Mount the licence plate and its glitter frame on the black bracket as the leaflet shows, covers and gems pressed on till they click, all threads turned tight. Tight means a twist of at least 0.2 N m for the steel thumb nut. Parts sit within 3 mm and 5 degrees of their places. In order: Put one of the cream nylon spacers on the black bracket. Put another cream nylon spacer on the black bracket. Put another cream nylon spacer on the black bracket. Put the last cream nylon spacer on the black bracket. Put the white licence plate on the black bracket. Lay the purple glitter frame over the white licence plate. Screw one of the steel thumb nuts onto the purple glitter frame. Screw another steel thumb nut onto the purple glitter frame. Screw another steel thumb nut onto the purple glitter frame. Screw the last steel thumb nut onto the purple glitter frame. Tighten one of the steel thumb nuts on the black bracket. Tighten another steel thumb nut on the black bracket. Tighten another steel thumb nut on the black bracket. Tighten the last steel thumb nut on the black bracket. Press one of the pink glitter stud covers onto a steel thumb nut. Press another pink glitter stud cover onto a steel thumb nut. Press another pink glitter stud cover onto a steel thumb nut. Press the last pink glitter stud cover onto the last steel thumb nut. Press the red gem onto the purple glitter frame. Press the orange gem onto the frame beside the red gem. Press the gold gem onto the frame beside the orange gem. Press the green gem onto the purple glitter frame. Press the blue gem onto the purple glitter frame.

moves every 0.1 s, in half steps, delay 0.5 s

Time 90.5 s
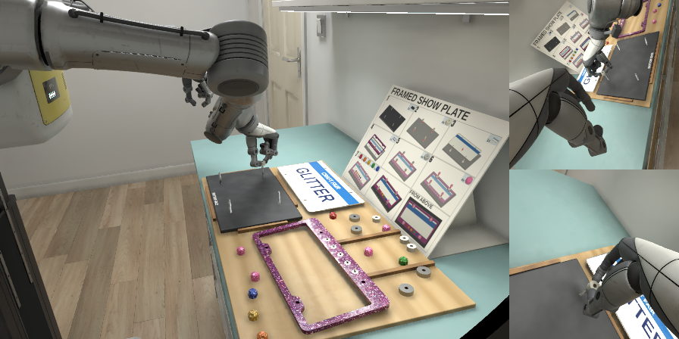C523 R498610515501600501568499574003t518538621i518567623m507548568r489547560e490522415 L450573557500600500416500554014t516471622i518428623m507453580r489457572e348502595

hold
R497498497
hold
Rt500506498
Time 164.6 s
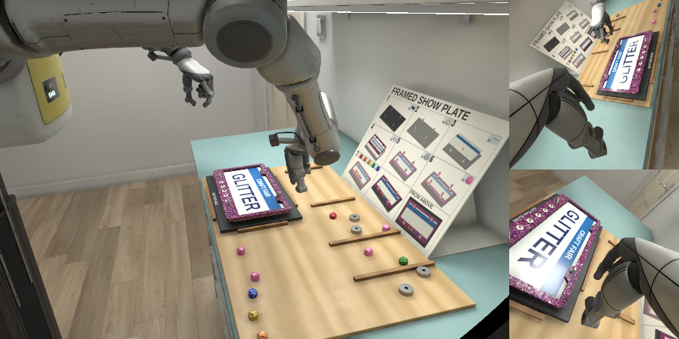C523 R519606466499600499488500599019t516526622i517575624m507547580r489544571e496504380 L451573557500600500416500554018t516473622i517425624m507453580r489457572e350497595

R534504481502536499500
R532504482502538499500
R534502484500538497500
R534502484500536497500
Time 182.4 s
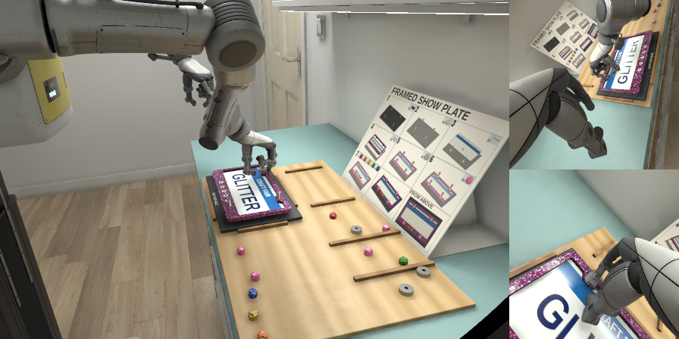C523 R496615511500600500584500554019t516529622i516581626m507547580r489544571e488512427 L451573557500600500416500554018t516473622i517425624m507453580r489457572e350496596

R479496534t501509498e482508531
R464498508t503513498e494504511
R452498476t502513497i500501500e507498486
R467498460t501505499e511494479
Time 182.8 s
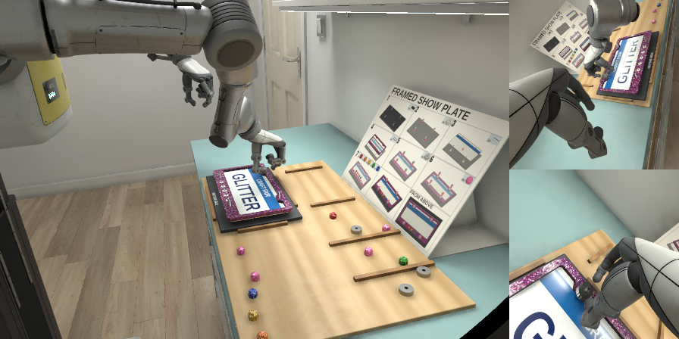C523 R502615516499600500584501554019t515523623i518568622m507547580r489544571e487512429 L451573557500600500416500554018t516473622i517425624m507453580r489457572e350497595

R491500457t500499500
R504500459t499496501i501489497
R511500467i502487497
R529500493i502486496
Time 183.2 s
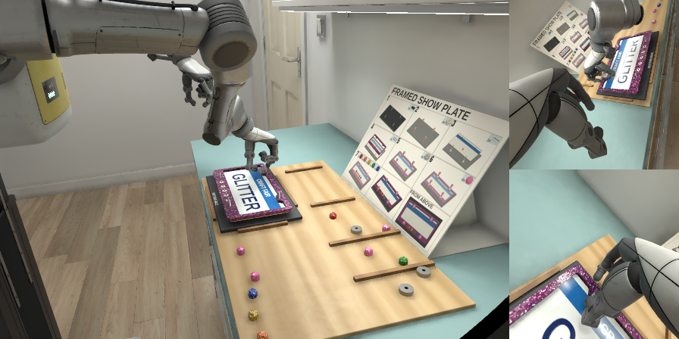C523 R496615520500600500584500554016t516529622i517574624m507547580r489544571e485512433 L451573558500600500416500554018t516473622i517425624m507453580r489457572e350497595

R544498523i502487496e492504518
R528496534i501495498e485502534
R502496536i500503501
R486498536i499505502
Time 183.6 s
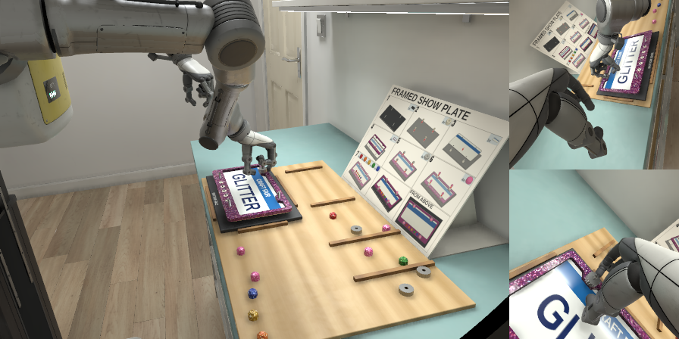C523 R496614512500600500584500554019t516529622i516581625m507547580r489544571e488511427 L451573557500600500416500554018t516473622i517425624m507453580r489457572e350496596

R479498534t501509499
R464498508t502513499
R452498476t502513498e505496493
R467500460t501505499e511496479
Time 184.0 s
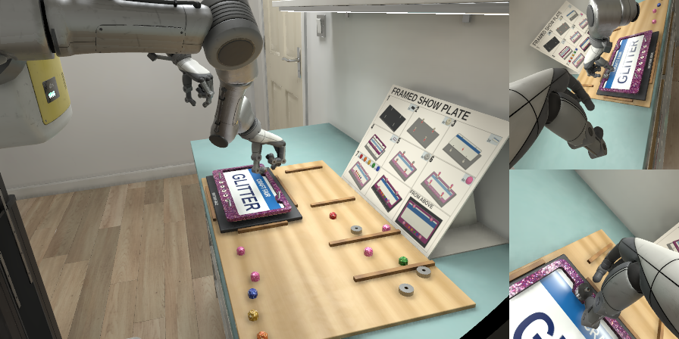C523 R502615515500600500584501554018t515523623i518568622m507547580r489544571e487511429 L451573557500600500416500554018t516473622i517425624m507453580r489457572e350496595

R496498459t500499500e513496473
R510500457t499497501e513496473
R518502457e511496477
R525502486i500489498e502502499
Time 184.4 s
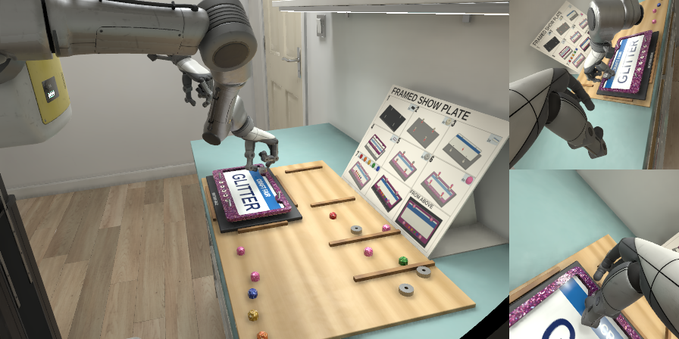C523 R496615520500600500584500554015t516529622i518573623m507547580r489544571e485513433 L451573558500600500416500554018t516473622i517425624m507453580r489457572e350496595

R533500519t500499500i501490498
R520498535i500496499
R503496534i500501500
R492496531
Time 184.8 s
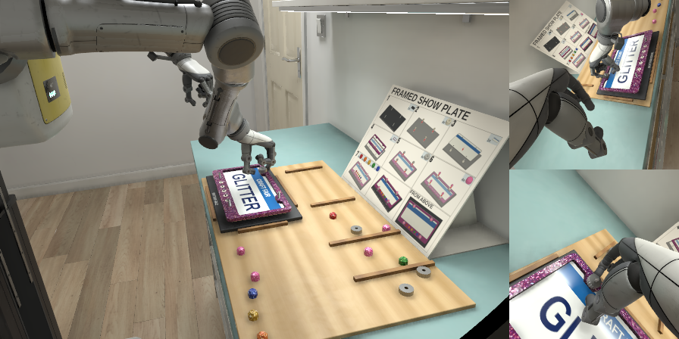C523 R496614512500600500584500554019t516529622i517582625m507547580r489544571e488511428 L451573558500600500416500554018t516473622i517425624m507453580r489457572e350496596

R488496526t501506499
R477498504t502509498e494500511
R467498478t502509498e503494497
R478498466t501504499
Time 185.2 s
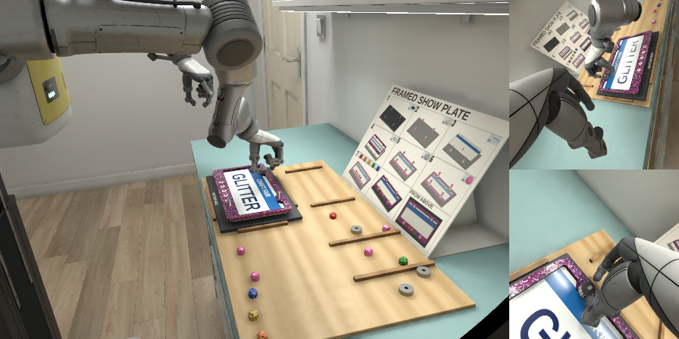C523 R501615516499600500584501554018t515525623i518571623m507547580r489544571e487511429 L451573557500600500416500554018t516473622i517425624m507453580r489457572e350496595

R492500464t500499500
R501500465
R508500467i500495499e512510471
R519500489i500492498e505524482
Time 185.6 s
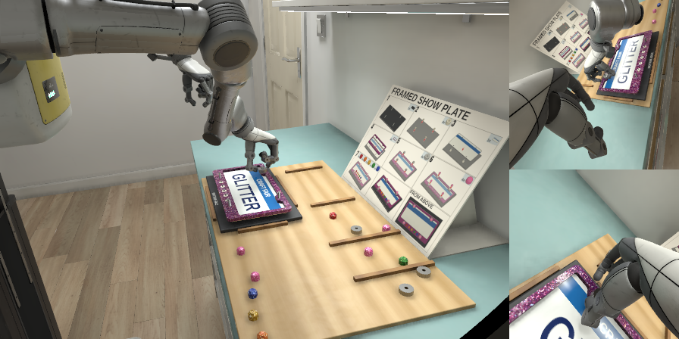C523 R497615519500600500584500554016t516528622i518573623m507547580r489544571e485512433 L451573558500600500416500554018t516473622i517425624m507453580r489457572e350496595

R530500513i501491498e497526500
R522500528i500497499e489514521
R504498531i500501500
R492496531i500502501
